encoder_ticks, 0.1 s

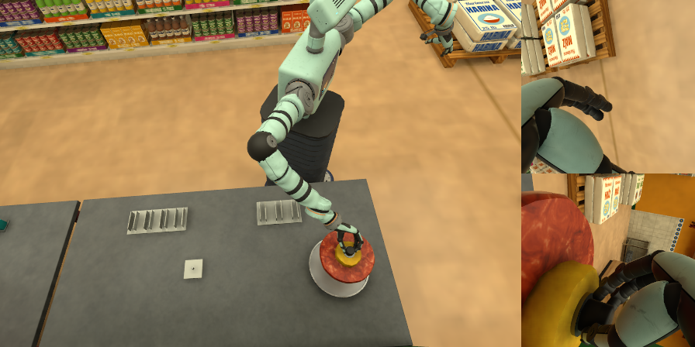R joints 43 113 -83 108 137 18 -98, 403 -598 1053, 44 -62 -65, 82 58 0, 23, tips 12 20 105, 22 56 105, 5 55 104. L joints 102 81 -81 111 121 -119 69, 437 344 1239, -28 53 -80, -93 6 36, 75, tips 13 4 104, 20 -83 106, 5 -83 105. Torso joints 353. Base. Camera 303 -954 2051, -28 43 -86, 89 46 -6
2536,3331,1103,3273,3601,2250,929,23,12,20,105,22,56,105,5,55,104,3205,2975,1124,3308,3428,695,2838,75,13,4,104,20,-83,106,5,-83,105,353,0,0,2048

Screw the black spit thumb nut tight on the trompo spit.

2532,3329,1104,3270,3637,2259,890,9,13,28,102,21,53,104,6,52,103,3205,2973,1124,3307,3428,694,2839,75,12,5,105,19,-83,106,5,-83,105,353,0,0,2048
